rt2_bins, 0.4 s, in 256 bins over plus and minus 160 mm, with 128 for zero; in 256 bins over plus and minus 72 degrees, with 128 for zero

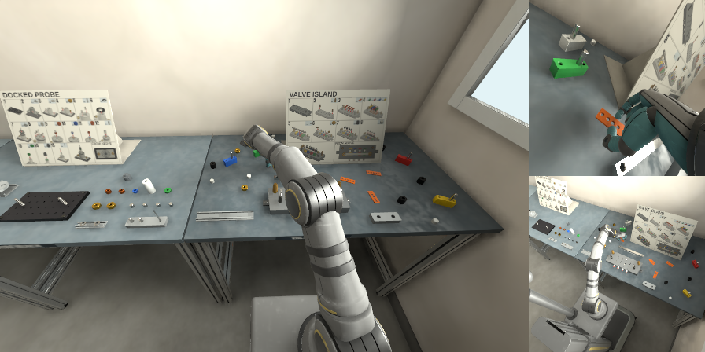R 624 99 30, 0 0 -100, 68 -73 0, 8, tips 14 24 91, 15 52 92, 5 38 54. Base. Camera 22 157 551, 72 -2 -70, -3 -100 0

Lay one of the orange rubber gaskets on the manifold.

0 65 109 156 128 128 95 255 128 128 128 128 128 128 128 128 128 128 128 128
